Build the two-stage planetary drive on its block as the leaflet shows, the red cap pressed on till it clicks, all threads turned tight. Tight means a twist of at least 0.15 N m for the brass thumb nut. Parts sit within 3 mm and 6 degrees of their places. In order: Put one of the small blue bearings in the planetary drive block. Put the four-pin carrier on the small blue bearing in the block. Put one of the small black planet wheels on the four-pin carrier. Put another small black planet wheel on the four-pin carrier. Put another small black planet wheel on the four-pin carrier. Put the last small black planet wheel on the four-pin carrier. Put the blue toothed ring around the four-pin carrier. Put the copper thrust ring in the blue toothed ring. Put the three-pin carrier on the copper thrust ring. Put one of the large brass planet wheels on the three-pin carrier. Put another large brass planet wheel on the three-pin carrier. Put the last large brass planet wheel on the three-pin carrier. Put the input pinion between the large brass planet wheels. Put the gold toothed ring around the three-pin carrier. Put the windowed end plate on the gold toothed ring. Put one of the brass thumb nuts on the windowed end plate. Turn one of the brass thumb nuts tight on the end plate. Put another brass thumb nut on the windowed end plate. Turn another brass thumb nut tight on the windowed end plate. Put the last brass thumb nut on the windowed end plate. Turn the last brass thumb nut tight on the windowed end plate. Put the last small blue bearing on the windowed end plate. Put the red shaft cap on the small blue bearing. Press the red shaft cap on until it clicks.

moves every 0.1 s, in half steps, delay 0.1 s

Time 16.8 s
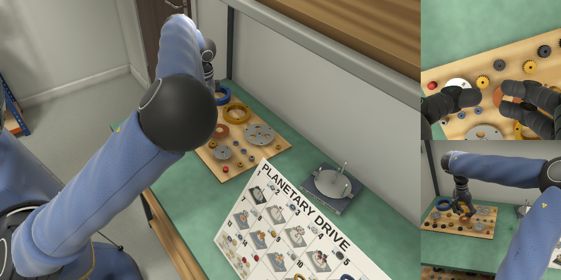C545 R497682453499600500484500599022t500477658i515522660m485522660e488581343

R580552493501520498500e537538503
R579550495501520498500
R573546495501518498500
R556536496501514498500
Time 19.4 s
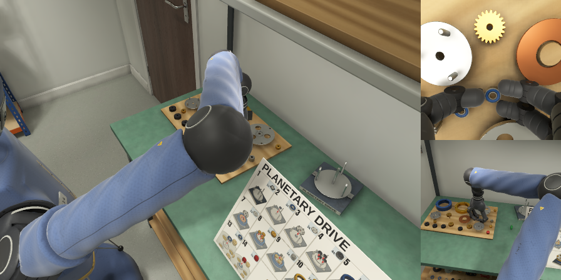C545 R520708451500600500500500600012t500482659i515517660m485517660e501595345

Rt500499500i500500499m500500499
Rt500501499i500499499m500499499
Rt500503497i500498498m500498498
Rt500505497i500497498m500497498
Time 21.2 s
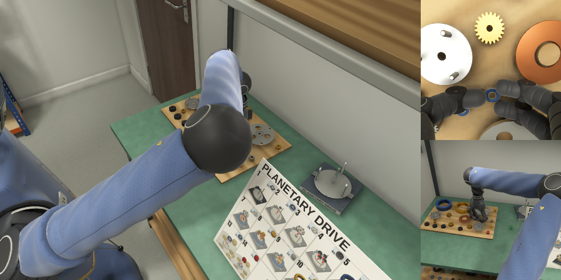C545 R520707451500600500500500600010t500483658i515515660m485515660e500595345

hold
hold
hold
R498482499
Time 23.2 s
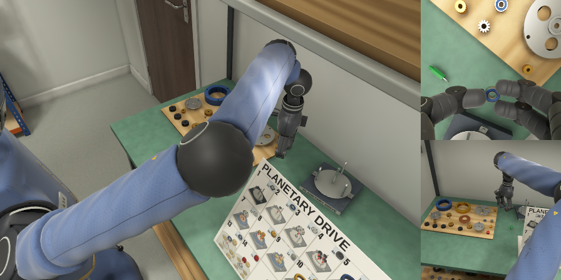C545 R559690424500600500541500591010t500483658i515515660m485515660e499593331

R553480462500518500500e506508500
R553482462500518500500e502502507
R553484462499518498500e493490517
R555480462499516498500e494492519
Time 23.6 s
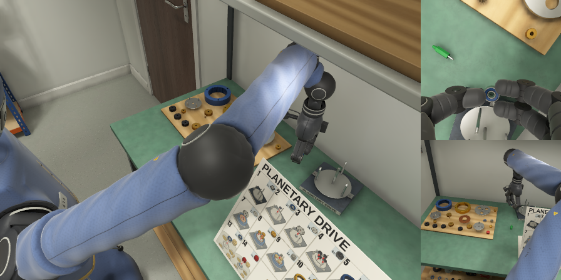C545 R572687416499600500553500585010t500482659i515514660m485514659e499592332

R555478462499516498500e501502517
R554482460501518498500e508508515
R553484462498518499500e511514520
R553482462498518499500e513518525
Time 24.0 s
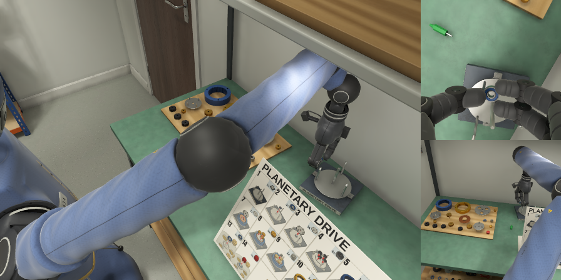C545 R584683408499600500563500578009t500482659i515514660m485514659e499593335

R552482466499516498500e513518527
R545484470499514498500e511516524
R530486478500510500500e510514522
R514492488500506500500
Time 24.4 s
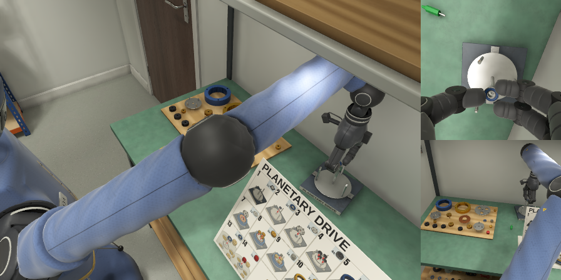C545 R593681401499600500571500571009t500482659i515514660m485514659e500595339

hold
R498496501499500498500
hold
hold
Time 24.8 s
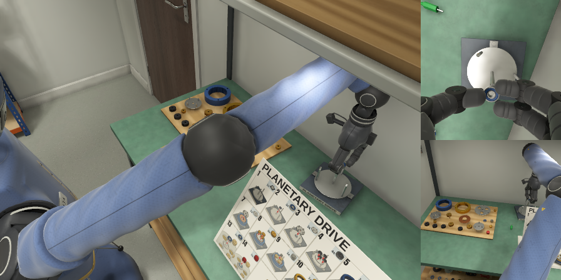C545 R594680401500600500571500570009t500482659i515514660m485514659e500595339

R494508505
R494518506t500505497m500497499
R496514505
R497502503
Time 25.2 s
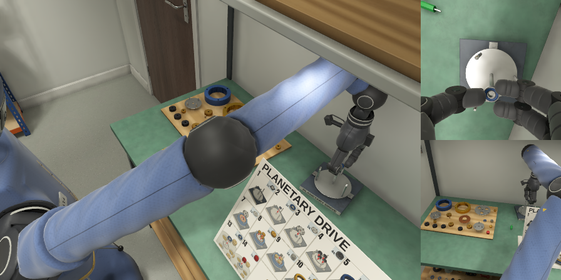C545 R594683402500600500571500570009t500482659i515514660m485514659e501596338

hold
hold
hold
hold
R496506499
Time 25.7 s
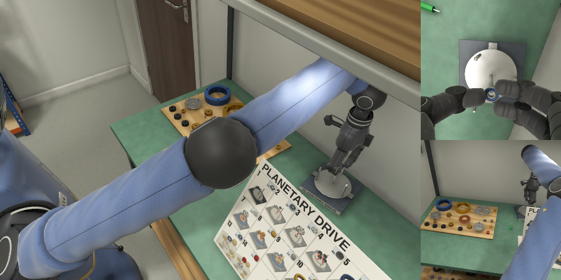C545 R594683402500600500571500570009t500482659i515514660m485514659e501596338

R496510499
R496508499
hold
hold
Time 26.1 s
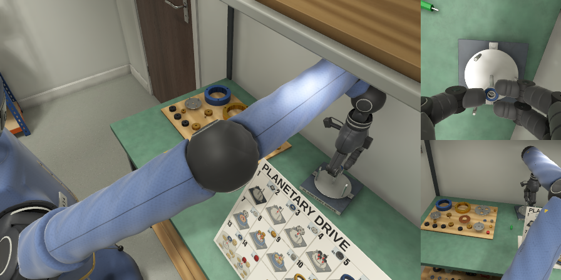C545 R594685402500600500571500570009t500482659i515514660m485514659e502597337

R498500501
R498502501
hold
hold
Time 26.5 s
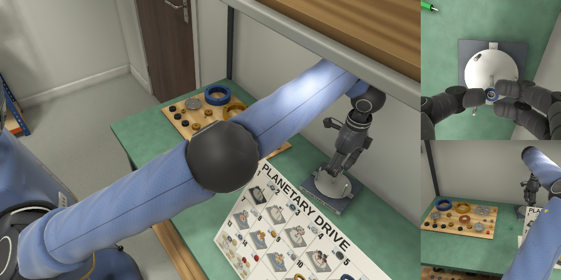C545 R594685402500600500571500570010t500482659i515514660m485514659e502597337

R498502501
R495502503
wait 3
Rt500503498i500498499m500499500
Rt500500499i500499500m500499500
Rt500498500i500502500m500502500
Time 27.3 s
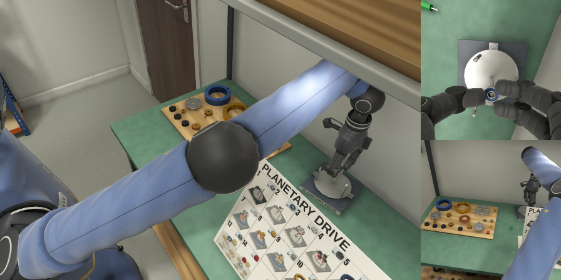C545 R594686402500600500571500570010t500482659i515514660m485514659e502597337

Rt500497500i500503500m500503500
Rt500495501i500505500m500505500
Rt500495500i500506500m500505500
Rt500497500m500504500
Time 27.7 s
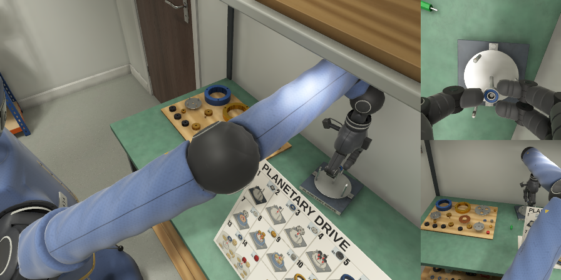C545 R593686402500600500571500570018t500477659i515518660m485518659e502597336

hold
Rm500502501
Rt500501500
R498490499
R496480499
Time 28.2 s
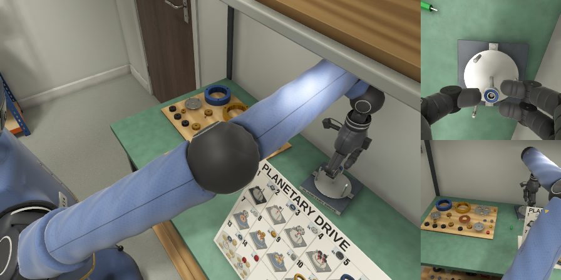C545 R594686402500600500571500570022t500477659i515521660m485521660e502597337

R489478495
R479488485
R479502481
R487514488
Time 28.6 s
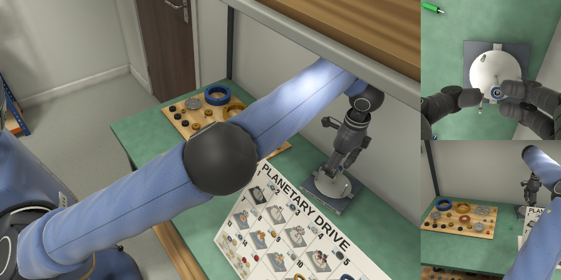C545 R591684399500600500571500570021t500477659i515521660m485521660e501595332

R495524496
R498528501e510516501
R496534501i500501502
R496536501i500502503
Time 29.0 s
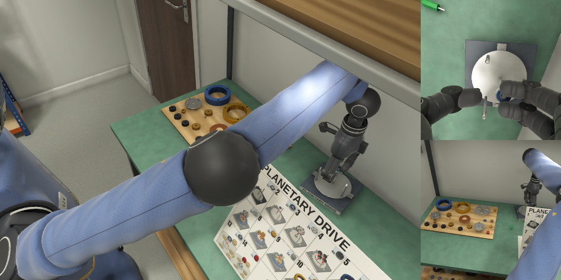C545 R591688399501600500571499570020t500477659i515520658m485520658e502597330

R496538501m500502503
R496538501i500503503
R496538501i500503504m500503503
R496538499
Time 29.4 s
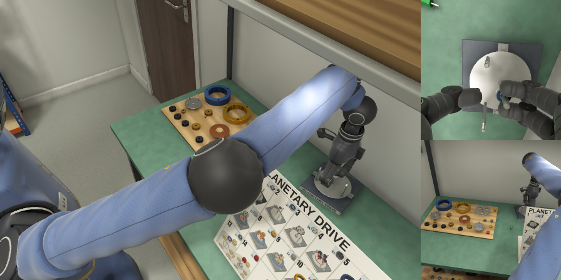C545 R590694399501600501571499570020t500477659i515520659m485520659e504600328

R498540499i500504504m500503504
R498540499m500503504
R498538501m500504504
R496536501e513518504
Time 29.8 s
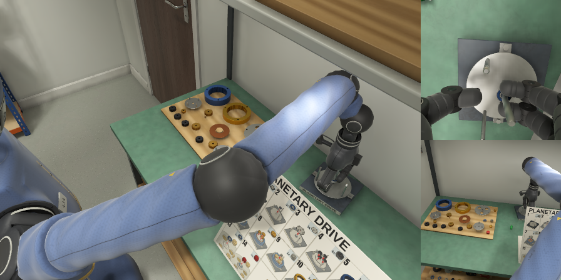C545 R590700399501600500571499570021t500477659i515520659m485520659e506603326

R498534501i500505504e511516503
R498532501
R498530501m500505504
R496536499
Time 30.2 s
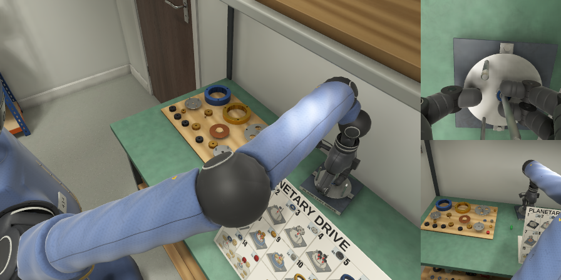C545 R591703399501600501572498570020t500477659i515520658m485520658e507604325

R496538499i500506506
Ri500507507m500507507
R494536498i500508508
Rm500508508
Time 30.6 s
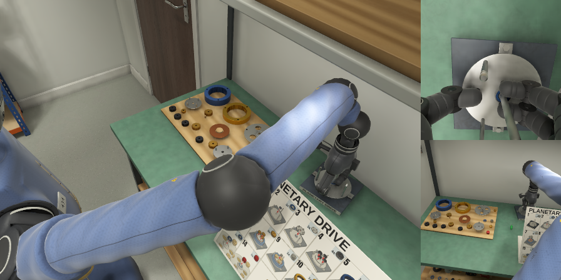C545 R591703399502600502572497570020t500477659i515519657m485520657e507604324

Ri500509509m500509509
R494528498i500510509
R494514498i500510510m500510510
R496498501i500511510
R501484504i500511509m500510509
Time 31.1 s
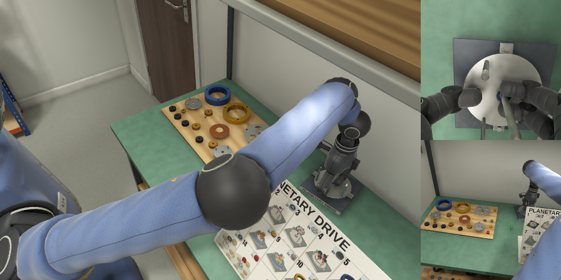C545 R591702399501600501572498570021t500477659i515521661m485521661e507604325

R507476511
R512474516i500507503m500506503
R510476516i500497497m500498497e499496544
Ri500492494m500493494
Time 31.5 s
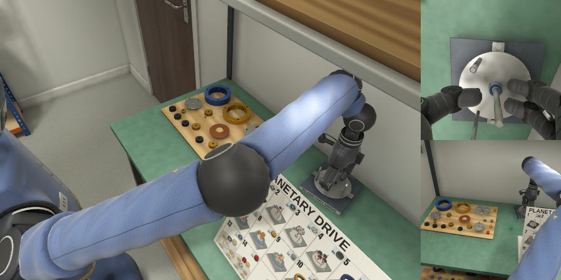C545 R593698402500600500571500570030t500477659i515530667m485529667e506602332

R498492501i500492494m500492493
Ri500495496m500494495
hold
R498488501m500499499
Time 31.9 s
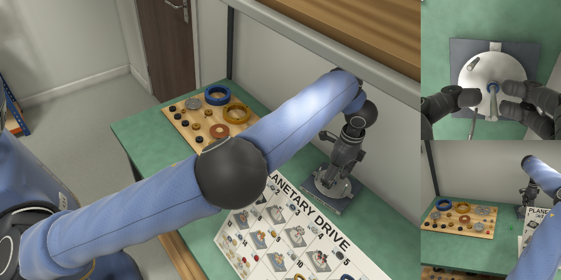C545 R593698402500600500571500570022t500477659i515522661m485521660e505602332

R498472501
R498452501m500501501
R496436501
R495426503
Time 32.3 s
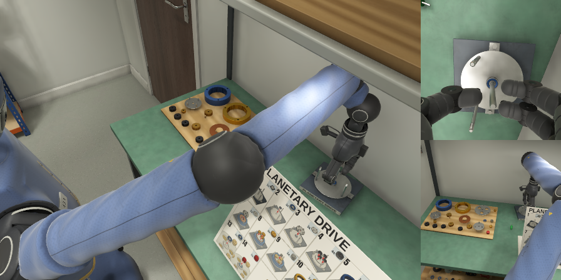C545 R593689402500600500571500570022t500477659i515522660m485521660e503598335

R495424503e481474542
R483440516
R461464532
R444484548e488486507
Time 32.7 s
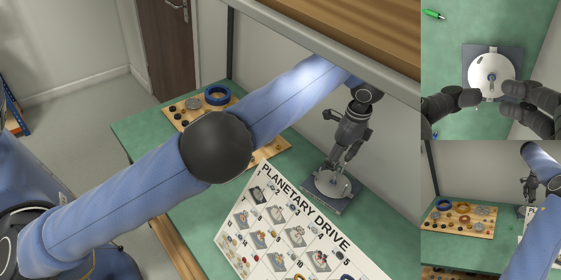C545 R590677405500600500571500570022t500477659i515522660m485522660e499592339

R433494555e480476511
R436496554e480478511
R450496541e491490508
R470498524e501502504
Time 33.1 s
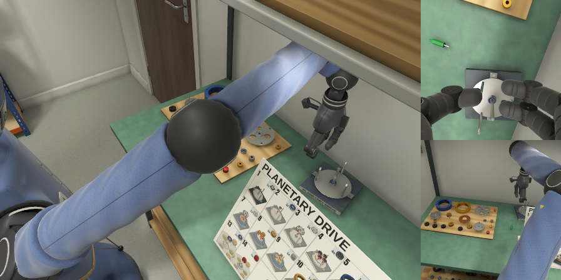C545 R578677415501600499571500570022t500477659i515522660m485522660e494587340

R486498510e505506504
Re505506504
hold
hold
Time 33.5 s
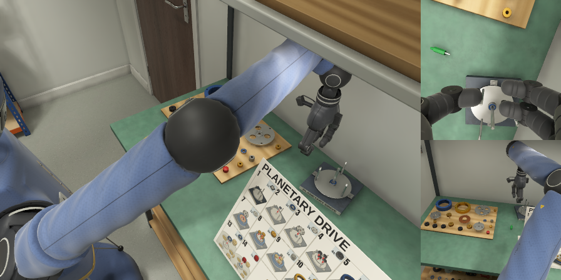C545 R576677416500600500571500570022t500477659i515522660m485522660e494587340

hold
Rt500499500
Rt500492508i500507507m500508507
Rt500473518i500529518m500529518
Rt500447520i500547519m500547519
Rt500442510i500555511m500554511
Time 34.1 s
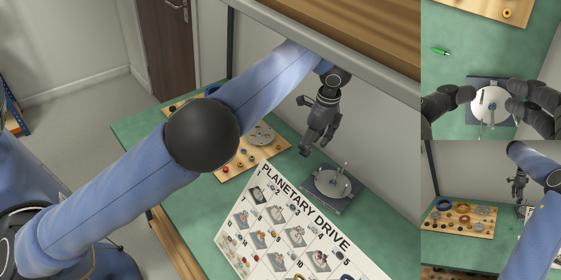C545 R576677417500600500571500570072t500452676i515547677m485547677e494587340

Rm500538502
Rt500478496i500524497m500524497
Ri500511498m500512498
hold
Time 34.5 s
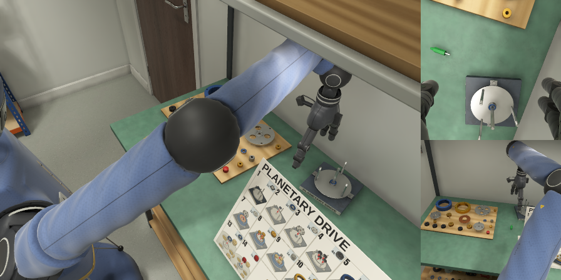C545 R576677416500600500571500570152t500409677i515588679m485588679e494587340

R495498503t500505500i500497500m500496500
R483500514500498500500t500512500i500489500m500488500
R472500525500496500500t500513500i500489500
R459502538500494500500t500510499i500490499m500490499
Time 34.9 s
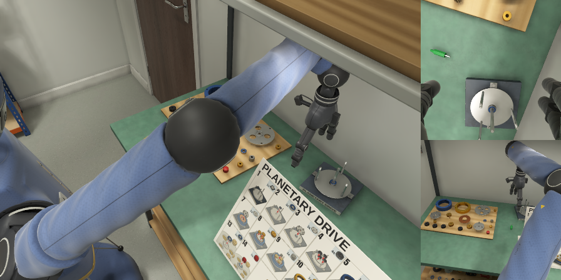C545 R574677419500600500570500571138t500419677i515580679m485579679e494587340

R451504546500492500500t500507499i500490499m500490499
R445504550500492500500t500506500i500490500m500489500e498498514
R445504550500492500500t500506500i500489500m500488500e497496516
R446504548500490500500t500506500i500488500m500488500e497500516
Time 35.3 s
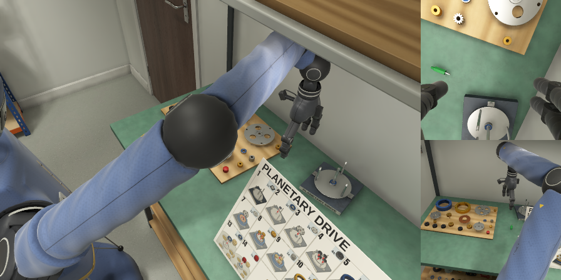C545 R563679429500600500566500575118t500428677i515568678m485567678e493586342

R448506549502490501500t500507500i500489500m500488500e501502517
R448506549502492501500t500507500i500489500m500488500
R448502549502492501500t500508500i500488500m500488500
R446504548499492502500t500509500i500488500m500488500
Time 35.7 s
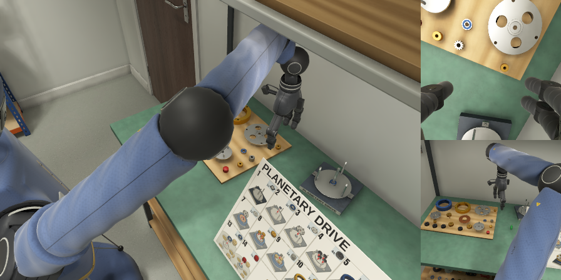C545 R553680439501600500561500579095t500436677i515555678m485553678e492585345

R446504548499492502500t500509500i500488500m500488500
R445506550500492500500t500509500i500489500m500495500e496500526
R448504549502492501500t500509500i500495500m500495500e495500524
R448504549502490501500t500510500i500496500m500497500
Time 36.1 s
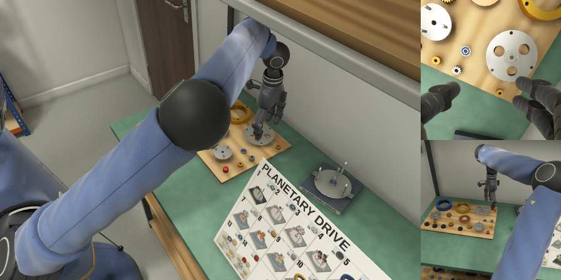C545 R542682449500600500556500583073t500447677i515542678m485543678e490584350

R448504549500490500500t500512500
R448504549500492500500t500510499i500490499m500491499
R446504548500492500500t500502500i500499500m500499500
R446506548502492501500t500508499i500494499m500494499e496502532
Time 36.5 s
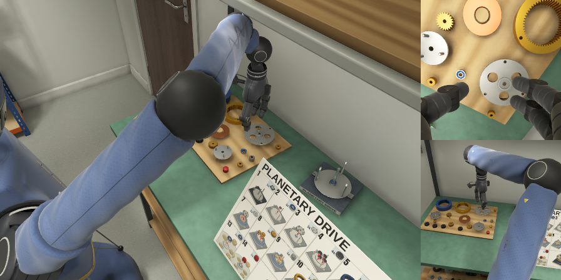C545 R531683459500600500551500586056t500458676i515537678m485537678e489584356

R446506548502492501500t500501500i500503500m500503500
R446504548500490500500i500503500
R447504551500490500500
R447504551500492500500e492504539
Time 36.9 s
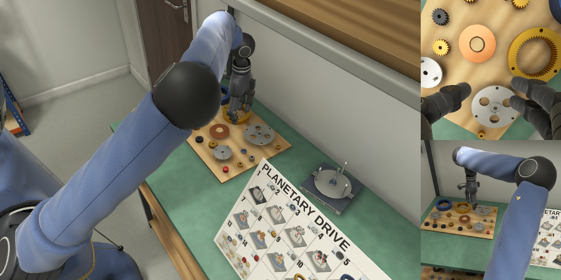C545 R520685470501600500545500589057t500459676i515539678m485539678e487584363

R448504549501492502500e491504537
R446504548501492502500
R446506548500492500500
R448506549500490500500
